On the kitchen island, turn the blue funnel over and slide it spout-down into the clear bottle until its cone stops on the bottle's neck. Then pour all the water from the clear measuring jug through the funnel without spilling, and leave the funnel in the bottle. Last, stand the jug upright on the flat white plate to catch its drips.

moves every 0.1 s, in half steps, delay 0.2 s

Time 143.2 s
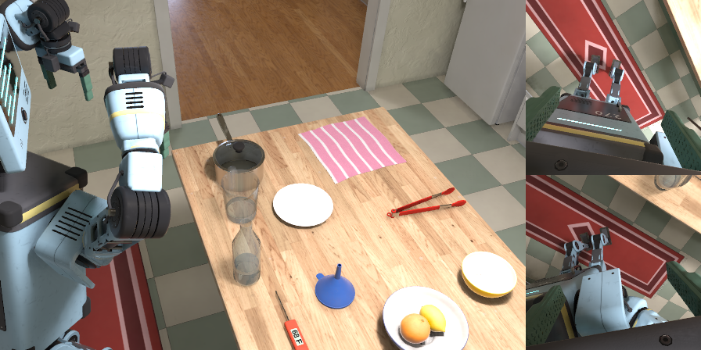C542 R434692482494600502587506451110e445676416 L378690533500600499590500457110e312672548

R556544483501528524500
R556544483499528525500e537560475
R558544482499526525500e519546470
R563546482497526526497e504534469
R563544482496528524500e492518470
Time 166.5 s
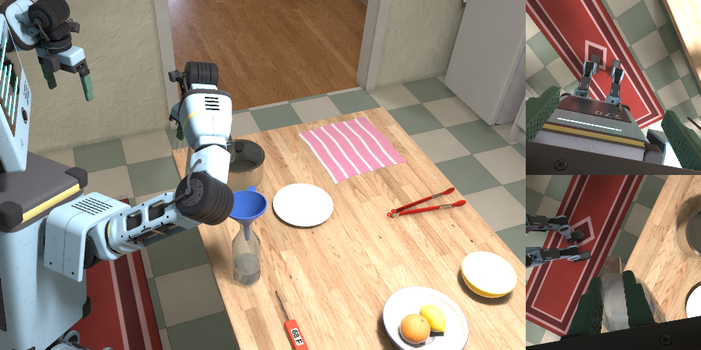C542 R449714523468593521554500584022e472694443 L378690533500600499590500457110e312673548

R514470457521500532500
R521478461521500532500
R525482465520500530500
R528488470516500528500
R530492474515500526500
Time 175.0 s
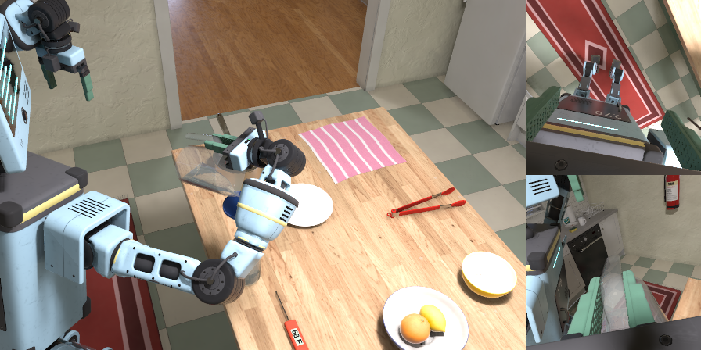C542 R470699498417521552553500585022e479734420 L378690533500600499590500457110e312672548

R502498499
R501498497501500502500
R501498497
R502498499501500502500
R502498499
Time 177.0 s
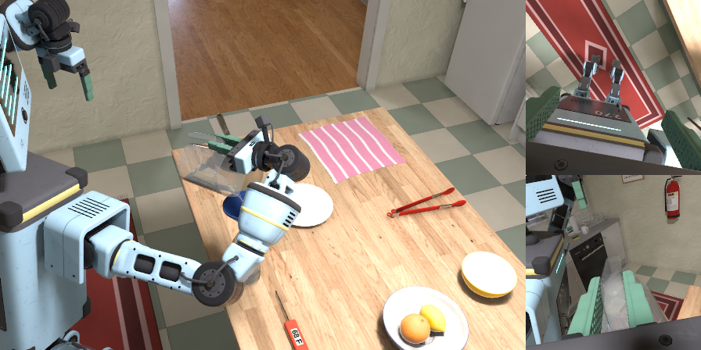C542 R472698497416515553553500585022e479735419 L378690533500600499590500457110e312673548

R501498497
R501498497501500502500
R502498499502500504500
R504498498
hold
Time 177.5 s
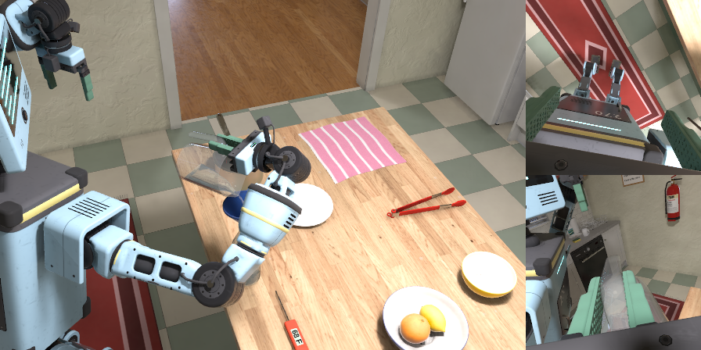C542 R472698497416513553553500585022e479736419 L378690533500600499590500457110e312672548

R502498499503500501500
hold
hold
hold
R499498498501500502500
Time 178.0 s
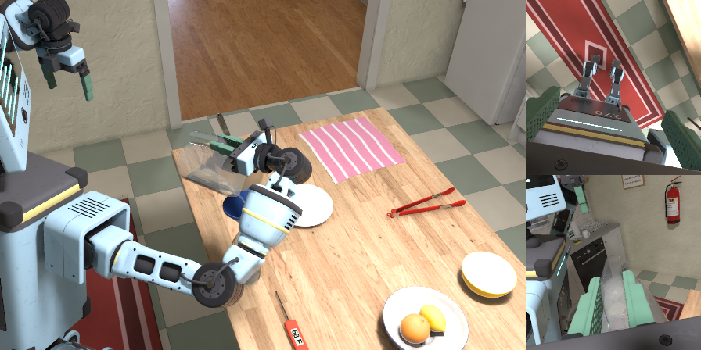C542 R473698496416511553553499585022e479736419 L378690533500600499590500457110e312673548

R501498497
R504498498502500504500
R504498498
hold
R502498499501500502500
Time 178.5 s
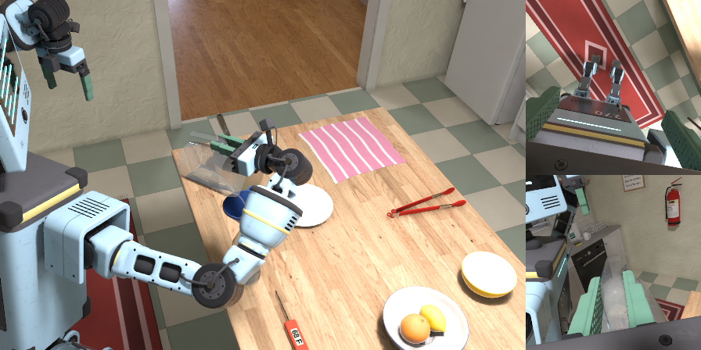C542 R473698496416510553553499585022e479737419 L378690533500600499590500457110e312672548

R504498498502500504500
R504498498
R503498496502500504500
R503498496502500504500
R504498498502500504500
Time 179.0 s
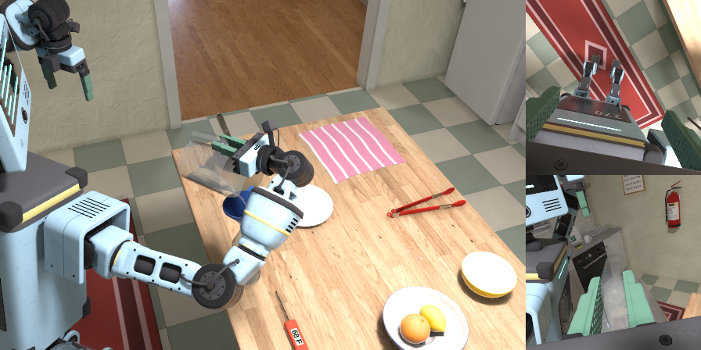C542 R474697496416508553553500585022e479737419 L378690533500600499590500457110e312673548

R504496498502500504500
R505496497502500504500
R505498497504500504500
R505498497504500504500
R506498495503500505500
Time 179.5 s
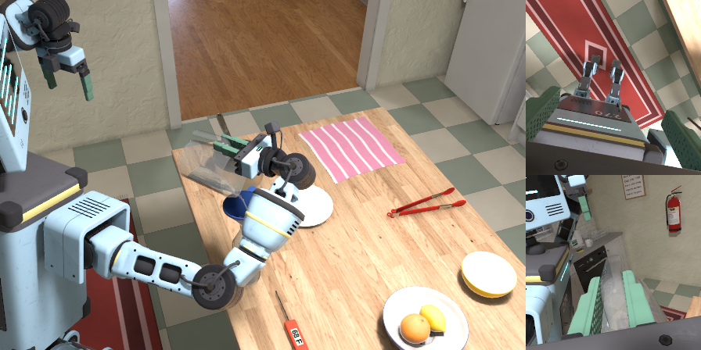C542 R475697495415505553553500585022e479738418 L378690533500600499590500457110e312673548

R506498495503500505500
R506498495503500505500
R507498496503500505500
R507498496503500505500
R507498496504500504500
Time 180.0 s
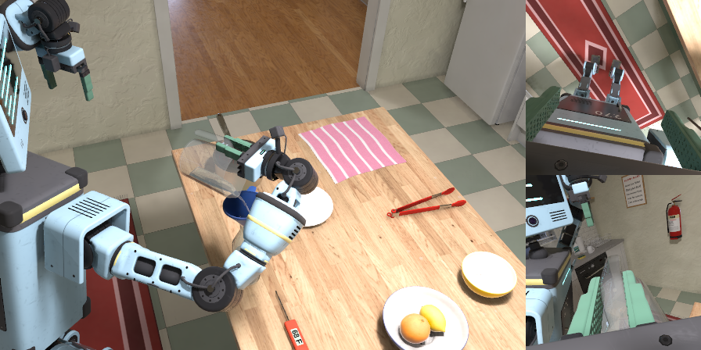C542 R477697494415500553553500585022e478739418 L378690533500600499590500457110e312673548

R506496495504500504500
R506496495503500505500
R507498496503500505500
R507498496503500505500
R506498495503500505500
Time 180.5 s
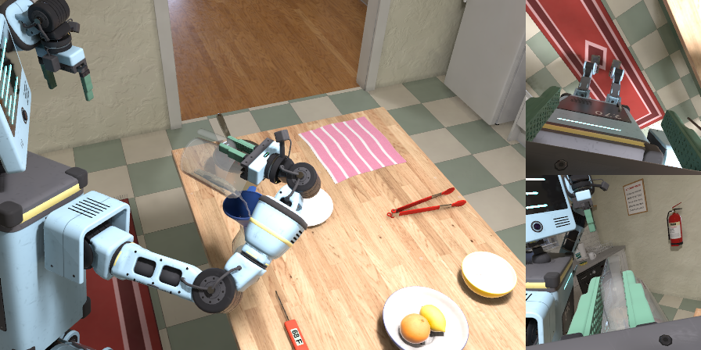C542 R479696493415494553553500585022e478740418 L378690533500600499590500457110e312673548

R506498495503500505500
R507498496505500506500
R507496496505500506500
R509496496504500507500
R508498494504500507500
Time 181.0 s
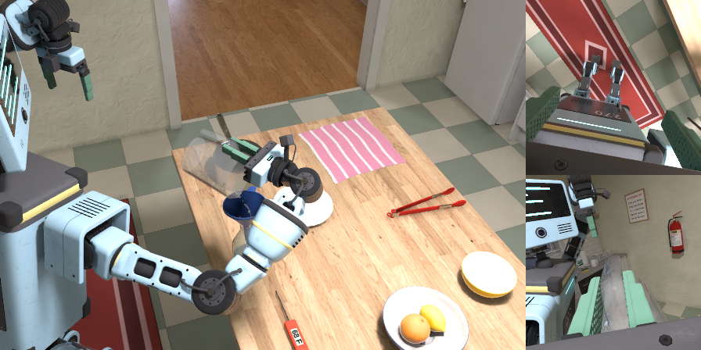C542 R481696491416489553553499585022e478741418 L378690533500600499590500457110e312672548

R510500493504500507500
R510498493504500507500
R512498492505500506500e499498494
R514498493507502510500
R516498492506500513500
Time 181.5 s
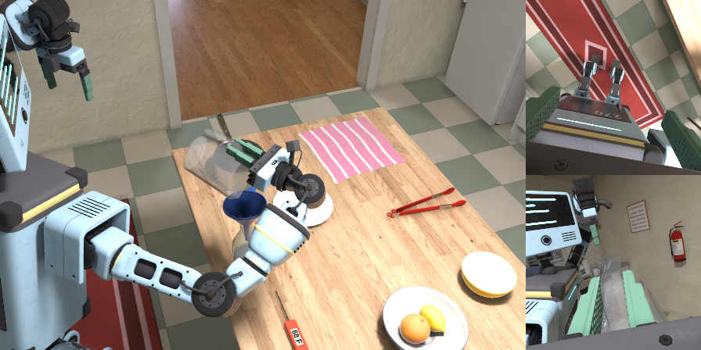C542 R483695490417482552553500585022e478743417 L378690533500600499590500457110e312673548

R517498489508500512500
R517498489508500512500
R515498490506500513500
R512500492504500509500
hold
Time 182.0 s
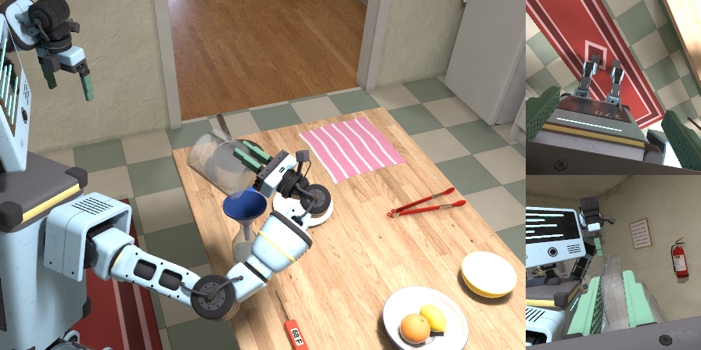C542 R488695487419470551553500584022e477744416 L378690533500600499590500457110e312672548

hold
hold
R491498504498500496500
R483498511496500491500
R471500519488498481500
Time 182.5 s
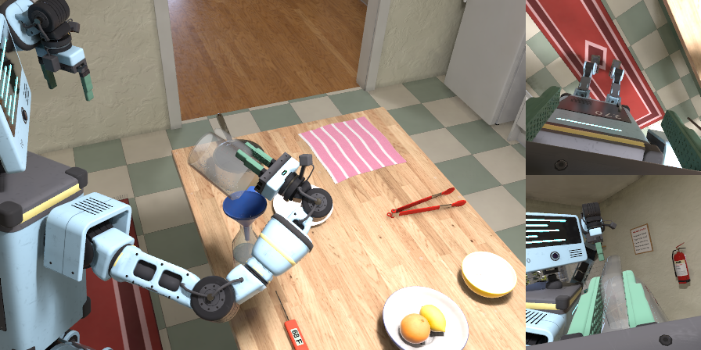C542 R489695486420468551554500584022e477745416 L378690533500600499590500457110e312672548

R461502524485498474500
R453504528483500470500
R451508531479500468500
R453508532479500468500
R459508534479500468500
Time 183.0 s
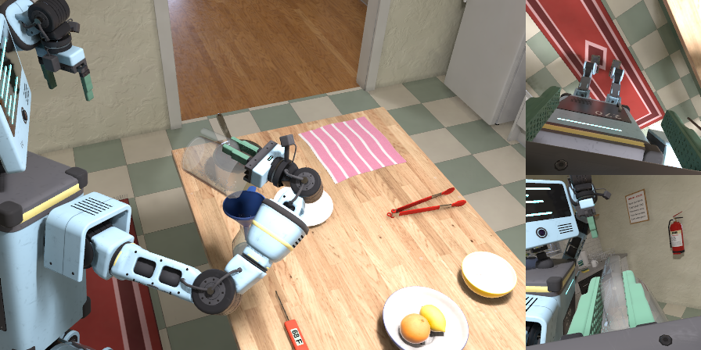C542 R479696492415493553553500585022e478741417 L378690533500600499590500457110e312672548

R467508541479500468500
R476506550481498467500
R484510557482496469500
R487514560482492469500
R491520558484484472500
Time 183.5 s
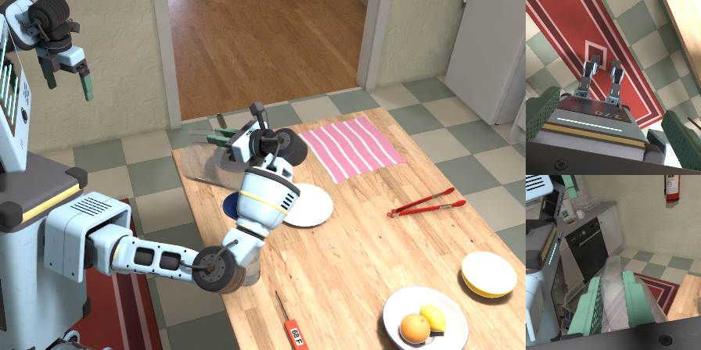C542 R470698504418529550552500586022e479728423 L378690533500600499590500457110e312672548

R493524553487478473500e496436569
R496526545490474476500
R497528539491470478500
R500530536494470479500
R501532533496470479500
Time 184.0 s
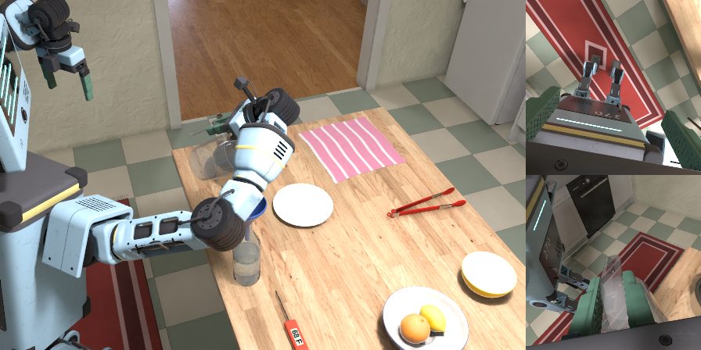C542 R469704518422555529535500594022e479709439 L378690533500600499590500457110e312672548

R504536530496468479500
R507538528496468479500
R508536525497470481500e471460557
R510534520500474482500e459442547
R513534516502474481500e456446547
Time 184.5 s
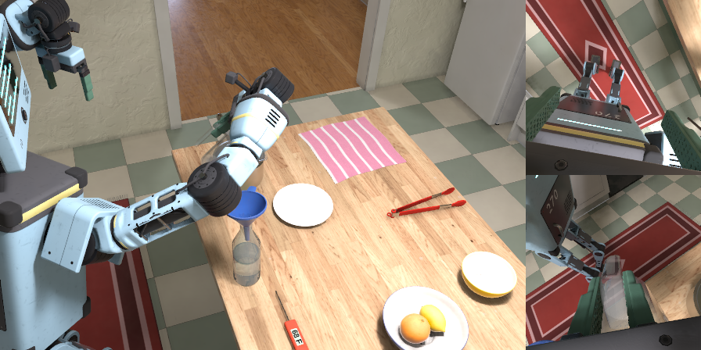C542 R470714527429570504506500600022e475701458 L378690533500600499590500457110e312672548

R517542516501472479500e467470550
R526550521502470477500e479492548
R535562525505470475500
R542572530507474474500
R551582535508484471500
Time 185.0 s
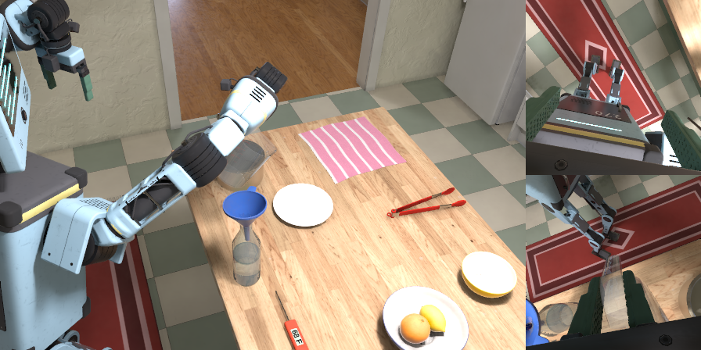C542 R475726532445582488479500598022e467692472 L378690533500600499590500457110e312672548

R556590537510492470500
R562592538510498470500
R565592537510500470500e515538517
R565590532509500473500e520546513
R567592527510502475500e523548511
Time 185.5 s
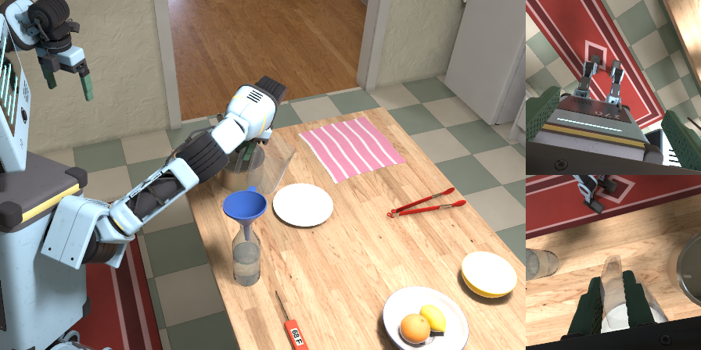C542 R490749541469595489468500595022e467697480 L378690533500600499590500457110e312672548

R568590524511502477500e517546512
R561590519508502480500e513546513
R551580517506502486500
R539566512504502489500
R526544507
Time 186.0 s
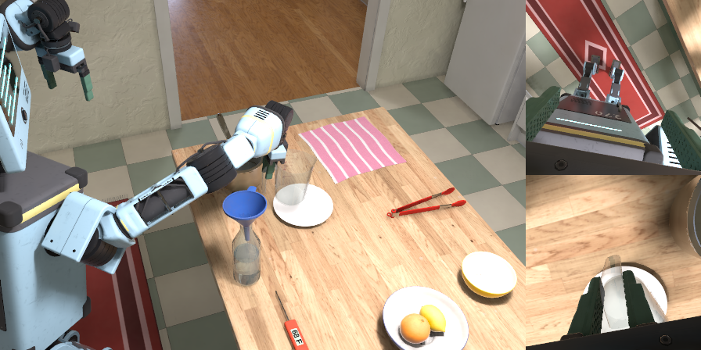C542 R507773548489599496468500595022e471710485 L378690533500600499590500457110e312672548

R514526502503500496500
hold
hold
hold
hold
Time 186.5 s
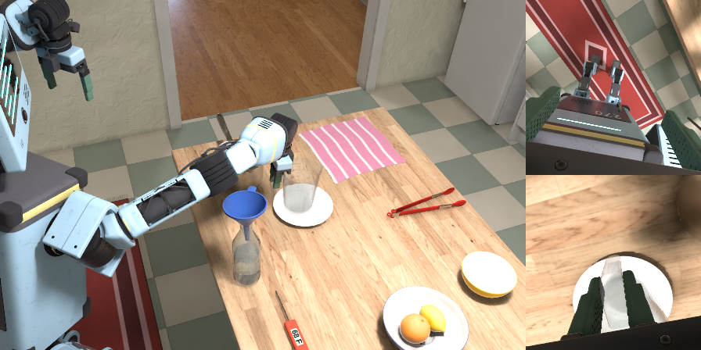C542 R512782549492600498468500595022e472716488 L378690533500600499590500457110e312672548

hold
hold
R500500500501500497500
hold
hold
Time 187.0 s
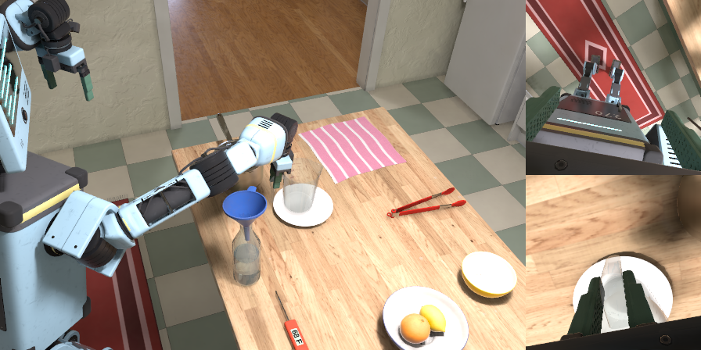C542 R512782549493600498468500595022e472716487 L378690533500600499590500457110e312672548

hold
R501498502
hold
hold
hold
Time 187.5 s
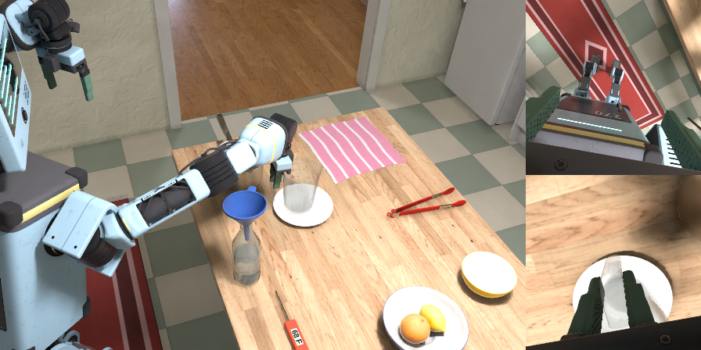C542 R512782549493600498468500595022e472716487 L378690533500600499590500457110e312672548

R500508500
R500516500
R500522500499502498500
R501520502
R500516500
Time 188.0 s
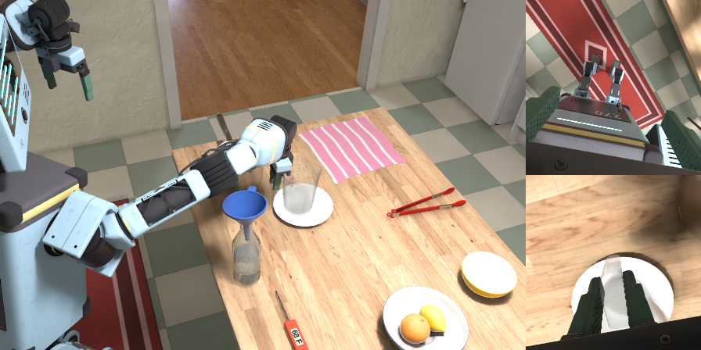C542 R512785549493600498468500595022e472717487 L378690533500600499590500457110e312672548

R502510499
hold
R500506500
hold
hold
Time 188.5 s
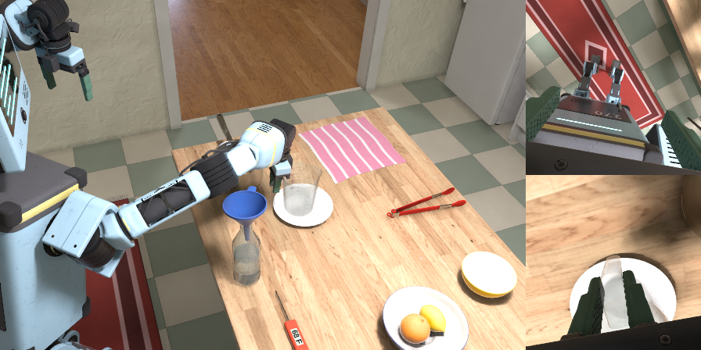C542 R512787549494600498469500595022e473718488 L378690533500600499590500457110e312672548

hold
hold
hold
R500506500498500501528
hold
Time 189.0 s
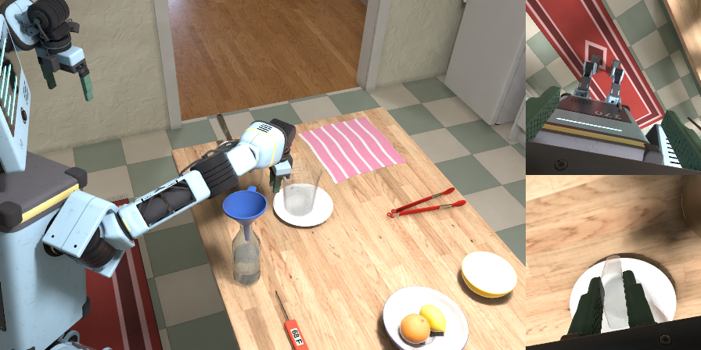C542 R512787549494600498469500595022e473718488 L378690533500600499590500457110e312673548

hold
R500500500
R499496498
R500486500
R499470498
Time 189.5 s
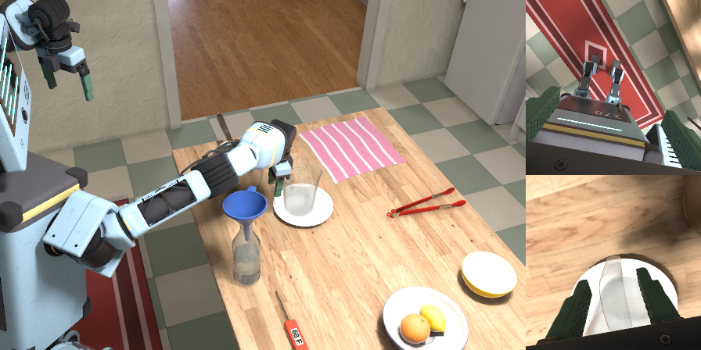C542 R512788549494600497469501595050e472718488 L378690533500600499590500457110e312673548

R491444496
R479424488
R461418479
R451422473e500444446
R448426472e502454445
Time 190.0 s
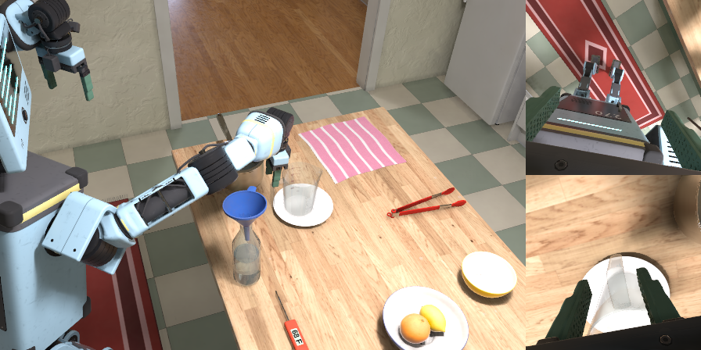C542 R508774547494600498469501595050e472711485 L378690533500600499590500457110e312672548

R452434475e496458451
R466452481
R480472487
R492486497
hold
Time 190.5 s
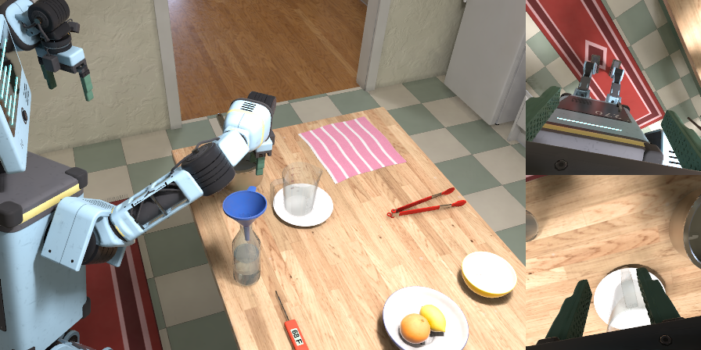C542 R497758541494600497469501595050e471699472 L378690533500600499590500457110e312673548

R500500500
hold
hold
hold
hold
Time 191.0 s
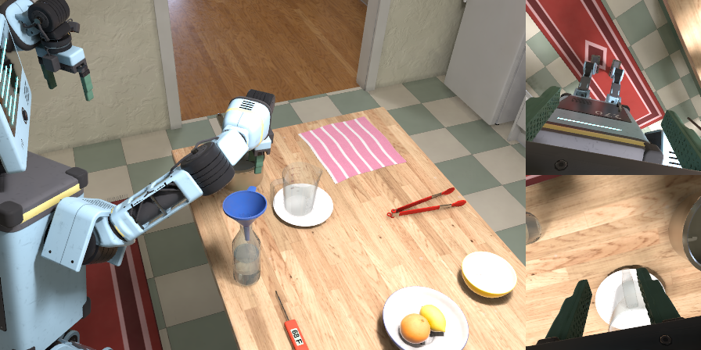C542 R496757541494600497469501595050e471698471 L378690533500600499590500457110e312673548

hold
hold
hold
hold
hold
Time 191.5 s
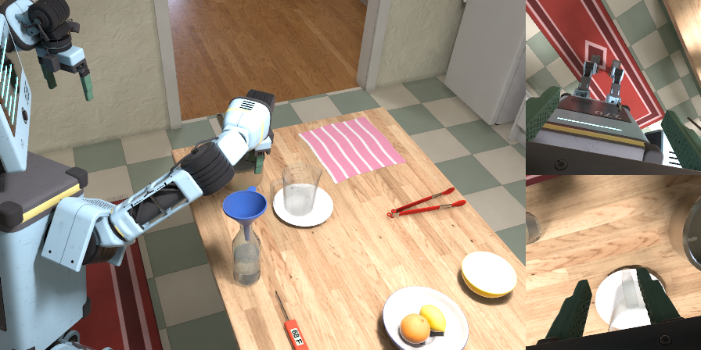C542 R496757541494600497469501595050e471698471 L378690533500600499590500457110e312673548

hold
hold
hold
hold
hold
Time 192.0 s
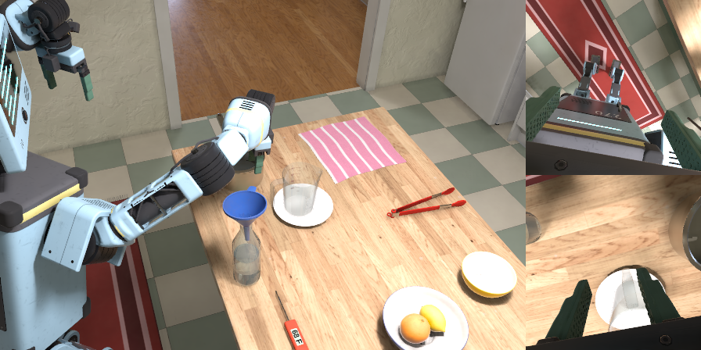C542 R496757541494600497469501595050e471698471 L378690533500600499590500457110e312673548

done
